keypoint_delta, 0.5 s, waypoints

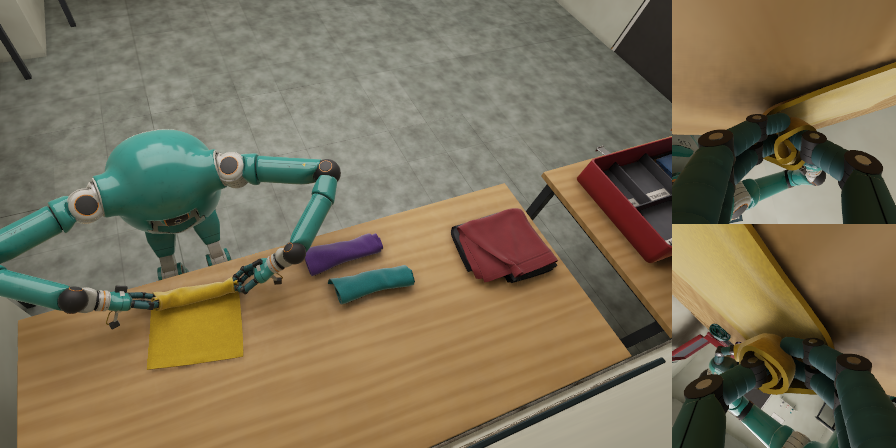R -448 1294 532, 79 56 23, -59 62 51, 0, tips 0 -11 143, 12 5 144, -12 7 145. L -219 1294 600, -79 56 -23, 6 -31 -95, 0, tips 0 11 143, 12 -3 143, -12 -7 145. Base. Camera 2130, 7 83 55, 100 -8 0

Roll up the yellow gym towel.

R500501501521477481477525520t500484503i500523502m500520503 L501503497499488472498509531t500514503i500480504m500483501
